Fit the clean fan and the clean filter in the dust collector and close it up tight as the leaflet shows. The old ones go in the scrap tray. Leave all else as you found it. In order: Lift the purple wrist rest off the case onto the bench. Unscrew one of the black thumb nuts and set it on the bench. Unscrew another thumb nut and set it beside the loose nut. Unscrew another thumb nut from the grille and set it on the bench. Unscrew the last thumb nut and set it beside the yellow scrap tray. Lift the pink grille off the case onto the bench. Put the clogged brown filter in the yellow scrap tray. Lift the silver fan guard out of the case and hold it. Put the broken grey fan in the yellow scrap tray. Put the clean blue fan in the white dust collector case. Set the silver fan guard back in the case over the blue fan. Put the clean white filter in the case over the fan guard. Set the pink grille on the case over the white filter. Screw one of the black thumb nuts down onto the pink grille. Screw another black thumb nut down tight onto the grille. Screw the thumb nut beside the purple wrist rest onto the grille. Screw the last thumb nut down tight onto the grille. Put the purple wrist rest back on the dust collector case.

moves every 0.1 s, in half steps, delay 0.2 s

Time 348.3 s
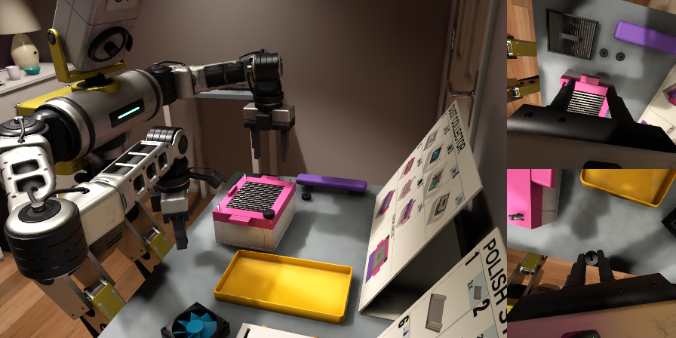C525 R455625434500600500516500401021e429573367 L504604489500600500593500464058e503564560

R499526497
R501514498
hold
hold
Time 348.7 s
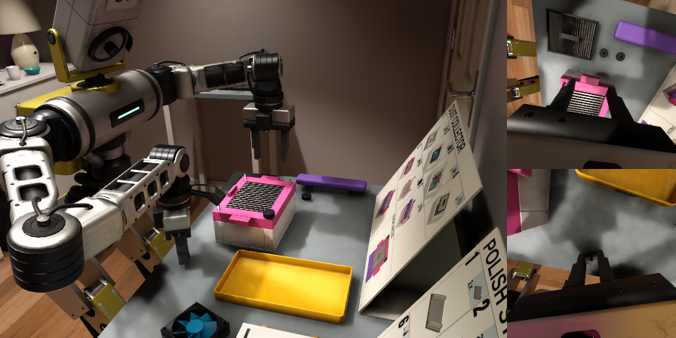C525 R455633434500600500516500401021e427578367 L504604489500600500593500464058e503564560

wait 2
R500500500
R498504499
R498506499
R500506500
R502508501
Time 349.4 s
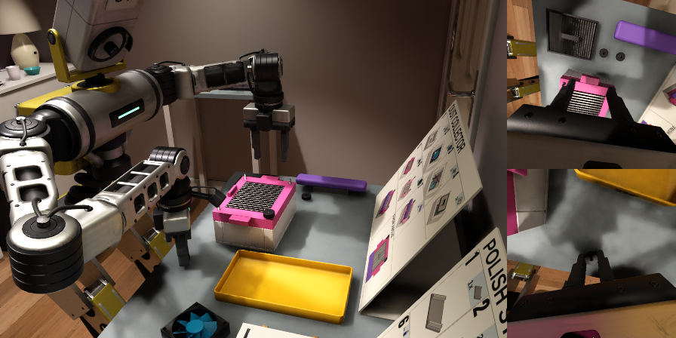C525 R455634434500600500516500401021e427578367 L504604489500600500593500464058e503564560

R501508503
R500508500
R500506500
R500500500
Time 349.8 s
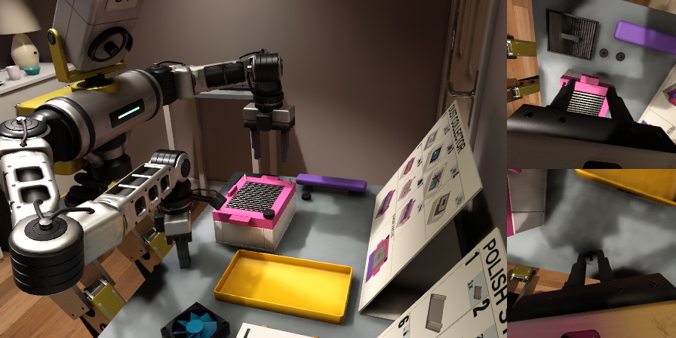C525 R455635434500600500516500401021e427579368 L504604489500600500593500464058e503564560

hold
hold
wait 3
R500500500500500500515
hold
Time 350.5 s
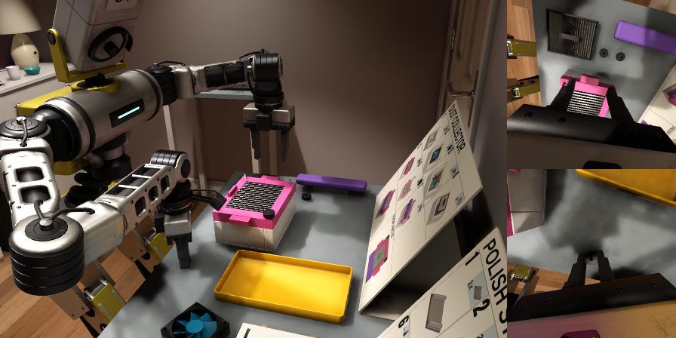C525 R455635434500600500516500401021e427579368 L504604489500600500593500464058e503564560

hold
hold
R501488498
R501476498
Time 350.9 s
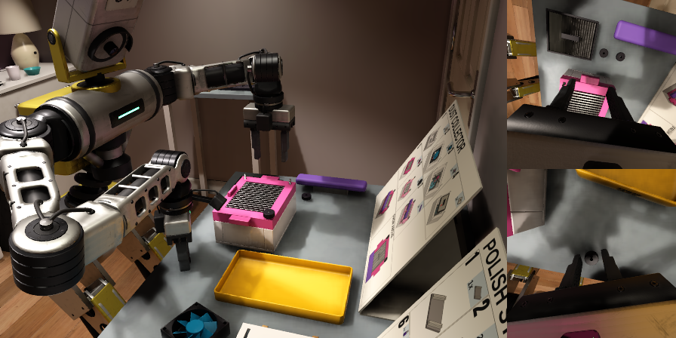C525 R455635434500600500516500401036e427579368 L504604489500600500593500464058e503564560

R500462500
R500452500500502500500
R504442500500510500500
R510438503500520500500
